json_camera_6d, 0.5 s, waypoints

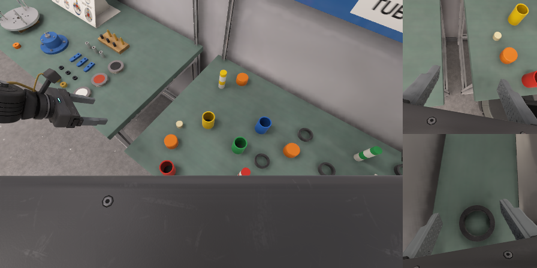R 787 126 669, 58 54 61, -38 84 -38, 85. L -332 -73 580, 50 -2 86, 60 73 -33, 85. Base. Camera 712, 0 -41 -91
{"right": {"position": [0.787, 0.126, 0.669], "rotation": [0.718, 0.006, -0.696, -0.377, 0.844, -0.382], "gripper": 0.085}, "left": {"position": [-0.332, -0.073, 0.580], "rotation": [0.622, -0.686, -0.377, 0.600, 0.727, -0.334], "gripper": 0.085}, "base": [0.000, 0.000, 0.000]}

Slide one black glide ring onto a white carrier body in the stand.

{"right": {"position": [0.779, 0.130, 0.674], "rotation": [0.718, 0.005, -0.696, -0.376, 0.844, -0.382], "gripper": 0.085}, "left": {"position": [-0.331, -0.073, 0.580], "rotation": [0.620, -0.688, -0.376, 0.599, 0.725, -0.339], "gripper": 0.085}, "base": [0.000, 0.000, 0.000]}
